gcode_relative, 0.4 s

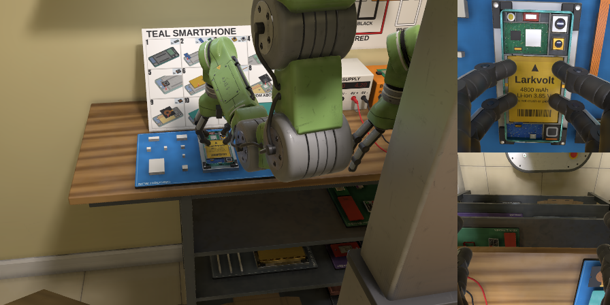R 238 -81 139, 0 0 -100, 0 100 0, 126, tips 18 -74 147, 18 74 147, -18 74 147, -18 -74 147. L 514 246 56, 18 -1 -98, -4 -100 0, 32, tips 18 24 146, 18 -24 147, -18 -24 147, -18 24 146. Camera -478 405 691, 81 -16 -56, -18 -98 2

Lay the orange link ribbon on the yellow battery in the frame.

T2 G91 G1 X3.4 Y-4.3 Z8.2 A0.0 B0.0 C0.0 S15.1
T2 M100 (thumb) 0.0 -9.9 0.0
T2 M100 (index) 0.0 10.3 -0.1
T2 M100 (middle) 0.0 10.5 -0.1
T2 M100 (ring) 0.0 -9.9 -0.1
